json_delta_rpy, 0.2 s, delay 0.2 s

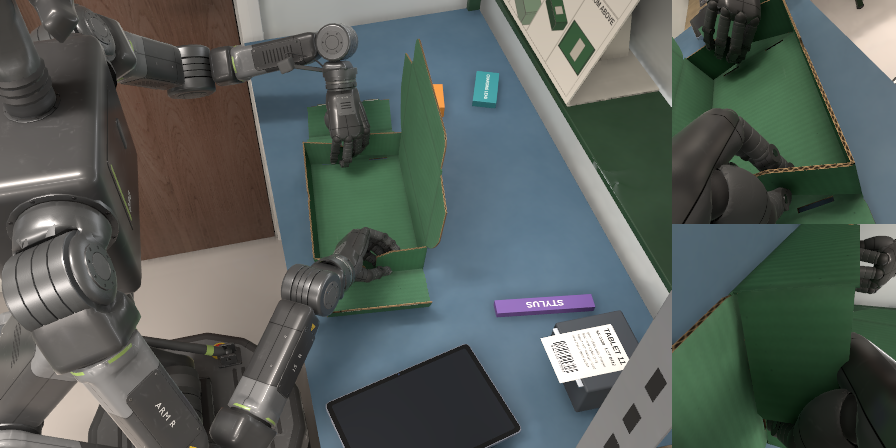R 445 -41 23, 76 1 -65, 1 100 3, 0, tips 15 39 123, 20 51 124, 6 51 125, -13 52 122, -29 51 110. L 416 232 33, -10 -1 -99, -4 100 0, 0, tips 8 -45 121, 22 -51 126, 5 -58 127, -12 -43 120, -28 -49 109. Base. Camera 262 -725 1036, 9 62 -78, 98 -20 -4

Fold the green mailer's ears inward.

{"right": {"position": {"x": -1.8, "y": -6.5, "z": 0.0}}, "left": {"position": {"x": 0.4, "y": -6.5, "z": 0.2}}, "base": {"forward": 0.8, "left": 3.2, "turn_left": 0.3}}
